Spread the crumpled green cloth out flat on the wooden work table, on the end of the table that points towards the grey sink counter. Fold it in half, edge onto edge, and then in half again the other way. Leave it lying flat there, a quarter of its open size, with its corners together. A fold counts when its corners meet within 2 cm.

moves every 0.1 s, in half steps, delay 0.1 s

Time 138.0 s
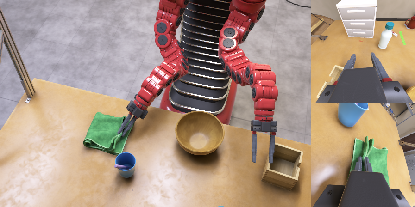C554 R461844463444560443418447524007e522828538 L593802408496557418400500505047e593794504

hold
hold
hold
R482474507498500501500
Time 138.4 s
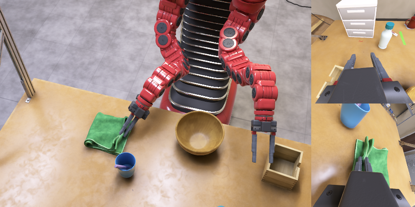C554 R463844462444560443418447524007e523828538 L593802408496557418400500505047e593794504

R465452512
R446432514
R438424517498500501500
R428422520
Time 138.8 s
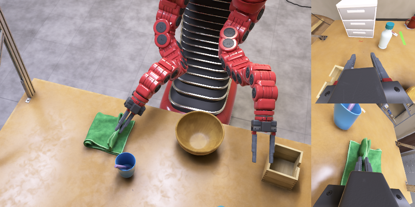C554 R458837464444560442419447524007e520825537 L593802408496557418400500505047e593794504

R419422522
R407424524497498500500
R400428525
R394446528496498498500
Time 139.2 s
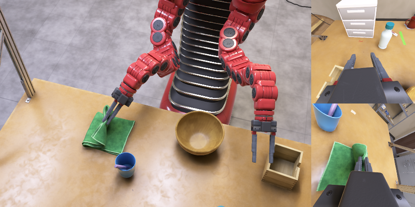C554 R445825467444559442419447524007e510817535 L593802408496557418400500505047e593794504

R390460529495498497500
R386480530493498492500
R386496530492496491500
R391518530493496485500
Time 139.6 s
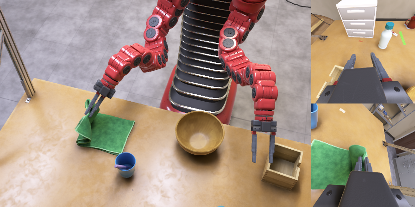C554 R427819471446559440418449525007e493812537 L593802408496557418400500505047e593794504

R399534529490498479500
R407548527491498474500
R415558523488498471500
R423560521490498469500
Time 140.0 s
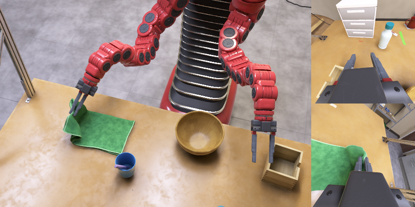C554 R411825475453562438412459526007e473813544 L593802408496557418400500505047e593794504

R432556519487498469500
R443554517490498469500
R451550516490498469500
R455550515490500469500
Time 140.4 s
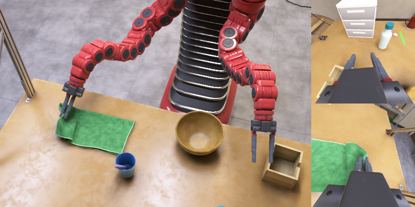C554 R400835478463565434407475527007e456814554 L592802408496557418400500505047e593794504

R459546514490500469500
R472530511
hold
hold
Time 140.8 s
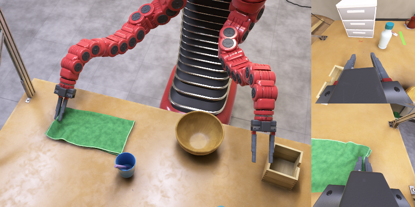C554 R394841479472567431405489528007e444813561 L592802408496557418400500505047e593794504

R503500500499500498500
hold
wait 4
R504496499
hold
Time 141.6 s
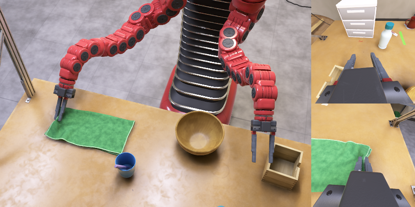C554 R393842480474566430404491528007e443813562 L592802408496557418400500505047e593794504

hold
hold
hold
R532486494505500515500
R560472487509500529500
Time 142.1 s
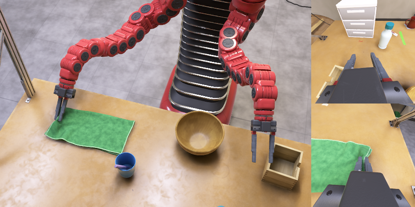C554 R393842480474566430404491528007e443813562 L592802408496557418400500505047e593794504

R589464481513500539500e640532430
R598460479512502542500
R605468478513502539500
R612472477513504536500
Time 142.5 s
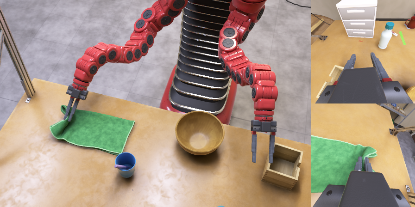C554 R406837476461564433408471526007e460818553 L593802408496557418400500505047e593794504

R617478476513504534500
R623484474512504529500
R624490472510504523500
R624492470507504518500
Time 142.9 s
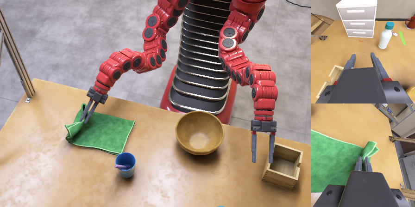C554 R425834472450560438414455524007e486821543 L592802408496557418400500505047e593794504

R623502471506504513500
R618510472505502509500
R608522475505502506500
R595530479
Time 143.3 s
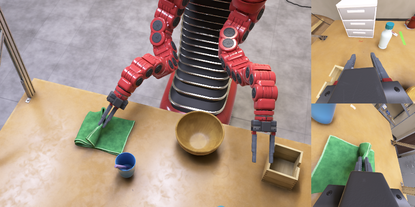C554 R444835467445559440418448524007e506823538 L593802408496557418400500505047e593794504

R581534483e564518501
R568532487
R556530489502502499500
R547526491
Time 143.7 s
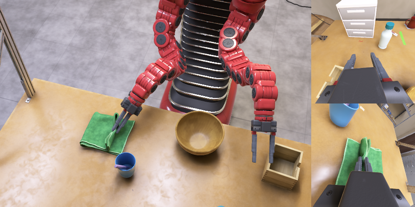C554 R456841464444559442419447524007e518826538 L593802408496557418400500505047e593794504

R533518493
hold
hold
L500496503
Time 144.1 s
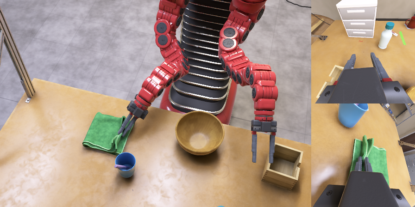C554 R462844463444560443419447524007e522828538 L593802408496557418400500505047e593794504

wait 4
R500498503
hold
hold
R500498503500500500510
R500496503500500500503
R498496501500500500513
hold
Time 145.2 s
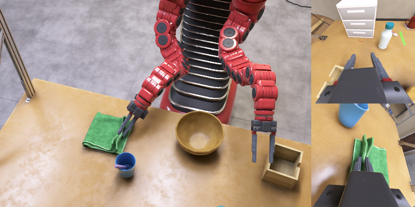C554 R462844463444560443418447524011e523828538 L593802408496557418400500505047e593794504

hold
R500498503
hold
hold
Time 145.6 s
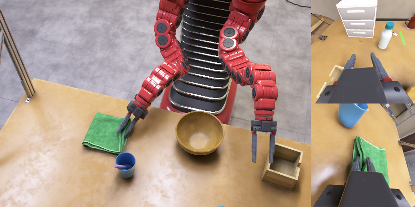C554 R461844463444560443418447524020e522828538 L593802408496557418400500505047e593794504

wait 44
R507492505
R519480513
R530468519500500500505
R535460522499500498500
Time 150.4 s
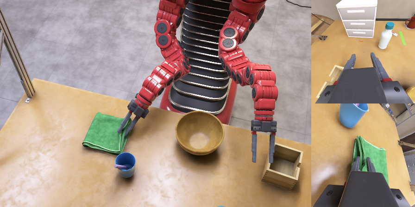C554 R463843464444560442418447524020e523828538 L593802408496557418400500505047e593794504

R531458521498500491515
R523458517495500478500
R515458514493498467511
R506454510493498461500
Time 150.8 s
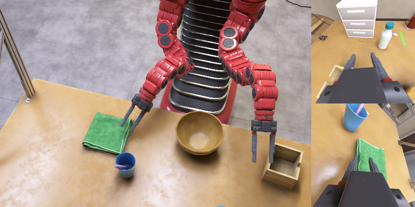C554 R468837466448562441415453525042e528824539 L593802408496557418400500505047e593794504

R505454509492498460510
R504452507490498458500
R504460507493498464500
R500470506495498475500
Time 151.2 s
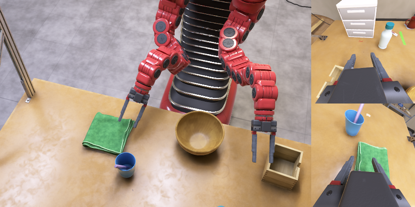C554 R469831467461568438408470525056e522815538 L593802408496557418400500505047e593794504

R501484504
hold
hold
hold
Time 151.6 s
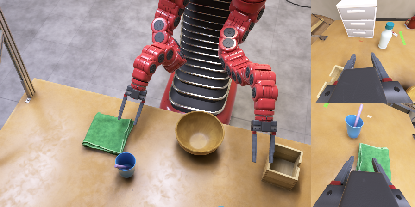C554 R469827468469570436405481525056e517811538 L593802408496557418400500505047e593794504

R484498500504488520504
R468498496508474540508
R454500492513464558500
R450498491512460563504
R450498491512460566500
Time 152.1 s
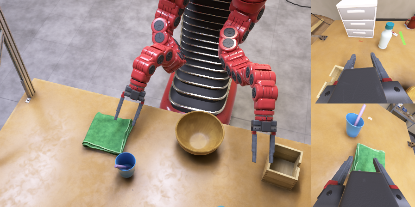C554 R466827467466568435406469517064e516813538 L593802408496557418400500505047e593794504

R450496491512460566504
R450496491512460566500
R451496489513460568504
R453496488512460566500
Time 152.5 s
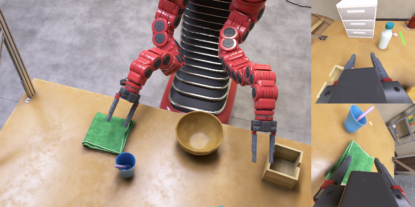C554 R457827465457558431425435491072e515818539 L593802408496557418400500505047e593794504

R453496488512460566504
R451494489511460567500
R455496491511462565500
R468498493508472546500
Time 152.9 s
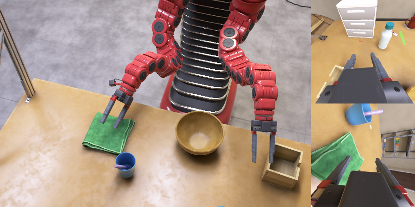C554 R449827463454548425457414472080e510824541 L593802408496557418400500505047e593794504

R483500499505484527500
hold
hold
hold
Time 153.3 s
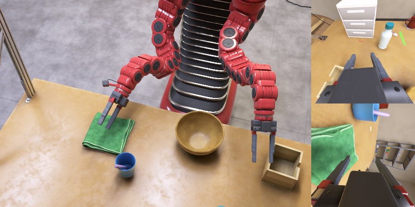C554 R445827462454541421479409464080e507828542 L593802408496557418400500505047e593794504

hold
R500514500
R500530500499500498500
R502544499
R500548497
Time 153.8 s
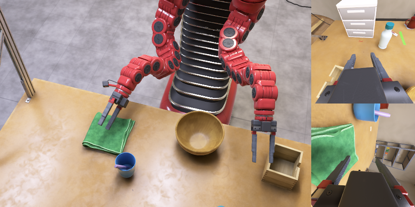C554 R445829462454541421480409464080e507830543 L593802408496557418400500505047e593794504

R495536488497500500500
R488520476
R480504467496500501500
R477500461497500503500
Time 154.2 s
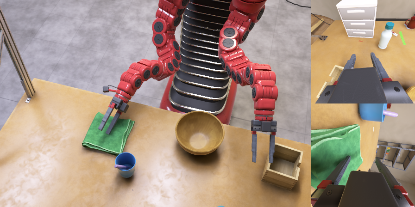C554 R444835460454540421479408465080e506834544 L593802409496557418400500505047e593794504

R479500460497500503500
R479498463495500504500
R486498472
hold
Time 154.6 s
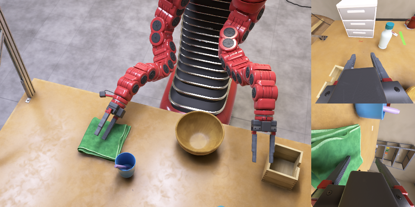C554 R441836454453539420481408467080e501834542 L593802409496557418400500505047e593794504

hold
hold
hold
R493498485497500500500
R485496471496500501500
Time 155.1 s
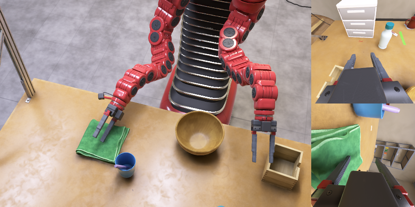C554 R440836452453537420481407468080e499834541 L593802409496557418400500505047e593794504

R478496459
R475496456494500502500
R475498456
R476496454494498502500
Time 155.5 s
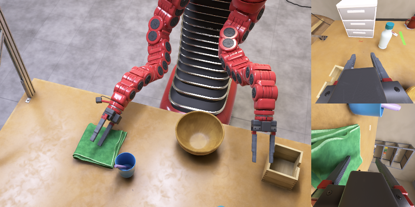C554 R437836446453536420482407469080e494833539 L593802408496557418400500505047e593794504

R474498454494498502500
R472496455
R474498454494498502500
R475496456
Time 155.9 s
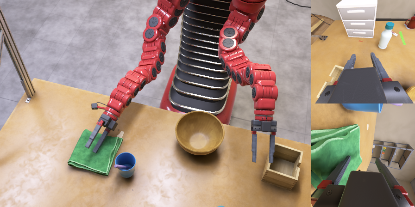C554 R433835439453533418483406471080e486830537 L593802409496557418400500505047e593794504

R475498456494498502500
R475496456
R475496456494500502500
R474498454
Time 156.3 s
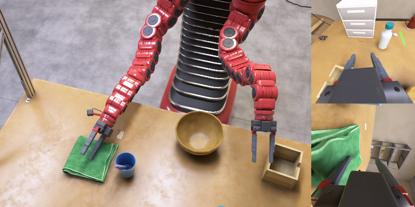C554 R429835431453531417484405473080e479826533 L593802409496557418400500505047e593794504

R474496454495500504500
R476498457
R484496472496500501500
R491498487
